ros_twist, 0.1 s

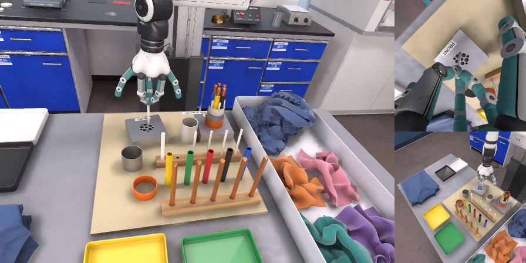R 356 -118 138, 3 -5 -100, 100 -1 3, 1, tips 0 -9 146, 89 -29 145, 4 5 146, -7 9 146, -89 -29 145. Camera 995 -156 548, -74 23 -63, 21 97 11

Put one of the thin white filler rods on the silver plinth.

twist: {linear: {x: 0.000, y: 0.000, z: 0.000}, angular: {x: 0.00, y: 0.00, z: 0.00}}
gripper: {position: 0.004}
thumb: {thumb_x: 0.000, thumb_y: -0.021, thumb_z: -0.004}
index: {index_x: 0.010, index_y: -0.006, index_z: -0.005}
middle: {middle_x: 0.020, middle_y: 0.019, middle_z: -0.002}
ring: {ring_x: -0.007, ring_y: 0.010, ring_z: 0.000}
little: {little_x: 0.000, little_y: 0.000, little_z: 0.000}
